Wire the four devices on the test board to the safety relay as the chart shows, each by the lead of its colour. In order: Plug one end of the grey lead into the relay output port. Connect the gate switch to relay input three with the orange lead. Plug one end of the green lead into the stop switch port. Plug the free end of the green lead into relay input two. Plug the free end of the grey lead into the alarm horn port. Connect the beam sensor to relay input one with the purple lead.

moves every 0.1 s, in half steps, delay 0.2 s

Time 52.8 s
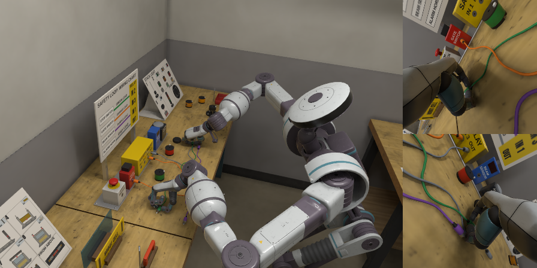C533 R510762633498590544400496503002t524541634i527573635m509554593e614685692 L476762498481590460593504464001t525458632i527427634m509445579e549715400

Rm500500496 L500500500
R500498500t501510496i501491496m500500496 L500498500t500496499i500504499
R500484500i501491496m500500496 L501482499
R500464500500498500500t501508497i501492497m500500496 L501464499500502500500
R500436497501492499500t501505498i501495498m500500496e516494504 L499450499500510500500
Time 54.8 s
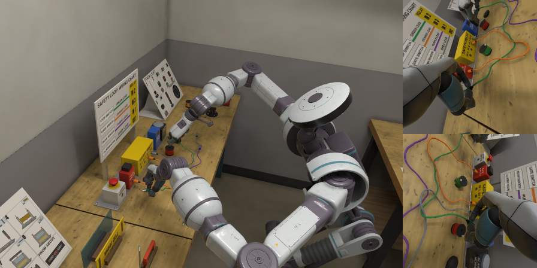C533 R485734592479586547433523429001t524543633i527572636m509556579e580665673 L462737501460591493528505404001t524457633i527428635m509444579e556703390

R447510431505464491500 L465516505503538500500
R440516430504466490500 L465520505503538500500
R442530440503468491500 L465524505501534499500
R445540454503474494500e446526455 L468528505501530499500
R454546473503482497500 L469530507500524500500
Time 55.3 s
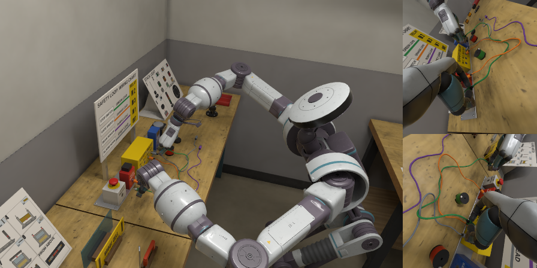C533 R470736573472586543463532413001t524543633i527572636m509556579e562663657 L453740503461591510493508401001t524457633i527428635m509444579e549709399

R463548487501488499500 L471534508500516500500
R474546495 L475538509500508500500
R482538499 L478534506
R487528502t502509496i501491495 L484526502t502494497i501506497
R493518502t502505498i501494497 L490516502t501496498i500504498
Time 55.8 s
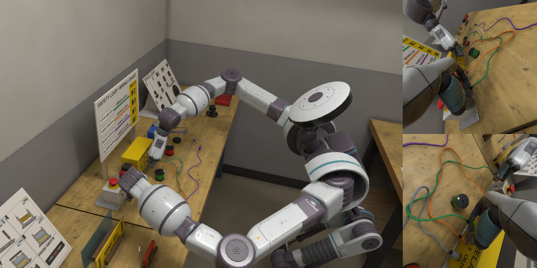C533 R460749567469586541475534410001t524543633i527572636m509556579e554670650 L445750506464592517477509403001t524457633i527428635m509444579e544715408

Ri501495497 L494506500
R500502500
Rt501505498i501495498
hold
hold
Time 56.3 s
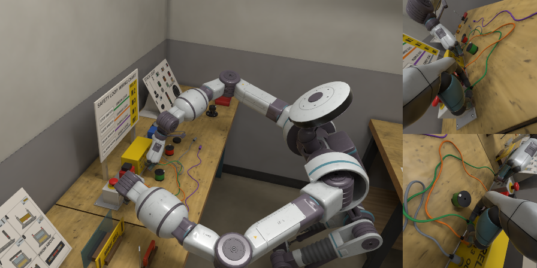C533 R458752567469586541475534410001t524542633i527572635m509556579e554671649 L443753506464592517477509403001t525458633i527428635m509444579e544716409

hold
hold
hold
hold
hold
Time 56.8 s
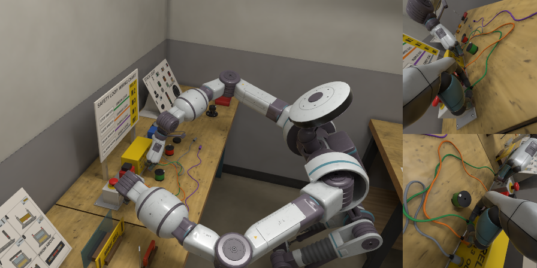C533 R458752567469586541475534409001t524542633i527572636m509556579e554671649 L443753506464592517477509403001t525458633i527428635m509444579e544716409

hold
hold
hold
hold
hold
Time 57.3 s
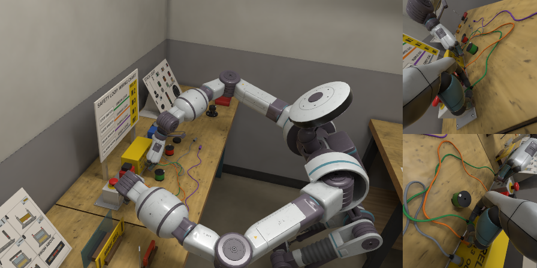C533 R458752567469586541475534409001t524542633i527572636m509556579e554671649 L443753506464592517477509403001t525458633i527428635m509444579e544716409

hold
hold
hold
hold
hold
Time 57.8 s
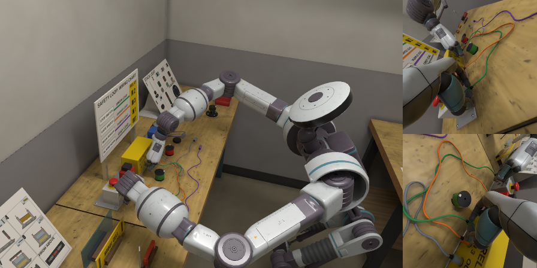C533 R458752567469586541475534409001t524542633i527572636m509556579e554671649 L443753506464592517477509403001t525458633i527428635m509444579e544716409

hold
hold
hold
hold
hold
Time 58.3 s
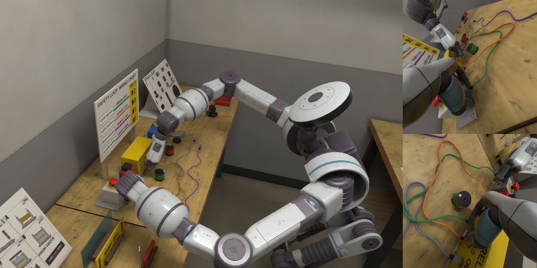C533 R458752567469586541475534410001t524542633i527572636m509556579e554671649 L443753506464592517477509403001t525458633i527428635m509444579e544716409

hold
hold
hold
hold
hold
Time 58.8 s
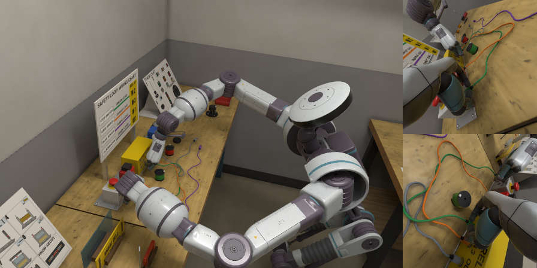C533 R458752567469586541475534410001t524542633i527572636m509556579e554671649 L443753506464592517477509403001t525458633i527428635m509444579e544716409

hold
hold
hold
hold
hold
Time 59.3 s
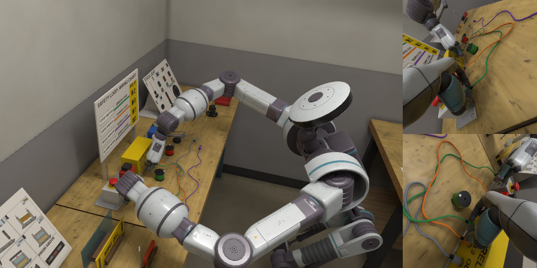C533 R458752567469586541475534410001t524542633i527572636m509556579e554671649 L443753506464592517477509403001t525458633i527428635m509444579e544716409

hold
hold
hold
hold
hold
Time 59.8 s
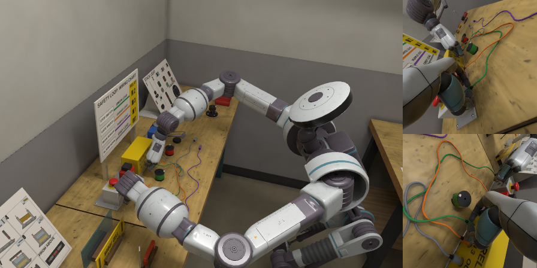C533 R458752567469586541475534410001t524542633i527572636m509556579e554671649 L443753506464592517477509403001t525458633i527428635m509444579e544716409

hold
hold
hold
hold
hold
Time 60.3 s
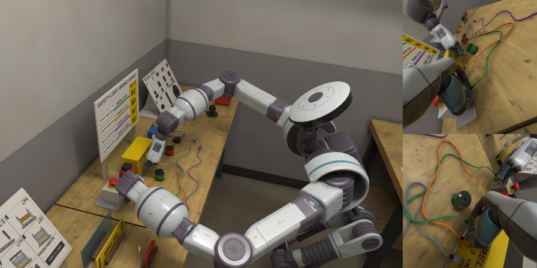C533 R458752567469586541475534410001t524542633i527572636m509556579e554671649 L443753506464592517477509403001t525458633i527428635m509444579e544716409

hold
hold
hold
hold
hold
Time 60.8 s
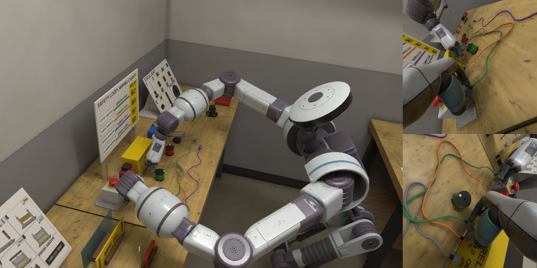C533 R458752567469586541475534410001t524542633i527572636m509556579e554671649 L443753506464592517477509403001t525458633i527428635m509444579e544716409

hold
hold
hold
hold
hold
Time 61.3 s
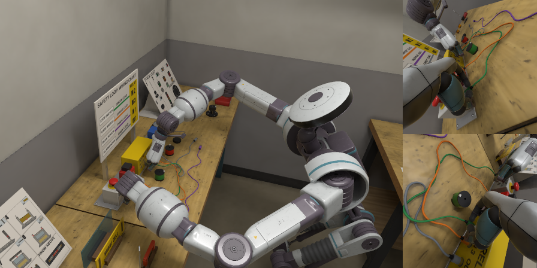C533 R458752567469586541475534410001t524542633i527572636m509556579e554671649 L443753506464592517477509403001t525458633i527428635m509444579e544716409

hold
hold
hold
hold
hold
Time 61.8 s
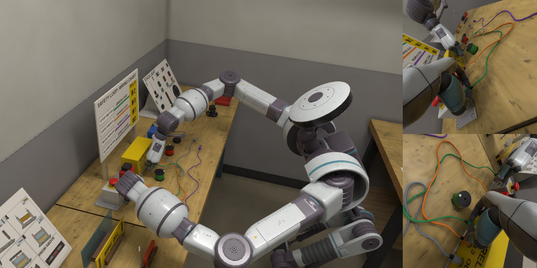C533 R458752567469586541475534410001t524542633i527572636m509556579e554671649 L443753506464592517477509403001t525458633i527428635m509444579e544716409

R500500500500500497500
R497502500497504492500 L500500503
R494502500497508486500 L497500506
R494504500497510483500 L495500506
R496504499495510485500 L494500503
R496504502495510485500t500504499i501495497 L496500502
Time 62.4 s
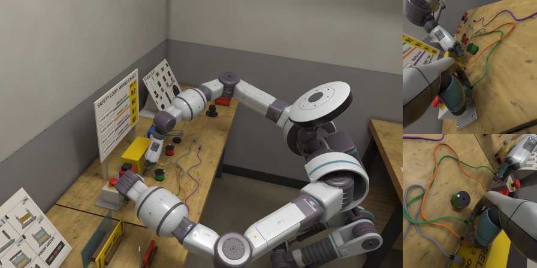C533 R458753567478589541473535410001t524542633i527572636m509556579e551671647 L442753507464592517477509403001t525458633i527428635m509444579e543716410

R496502502497508486500 L496500502
R496500499 L492500500500502503500e496494502
R496500499500502497500 L490500502500502506500
R496500502500502500500 L493498502502502504500i501505497
R496498502 Lt500495498i501506497
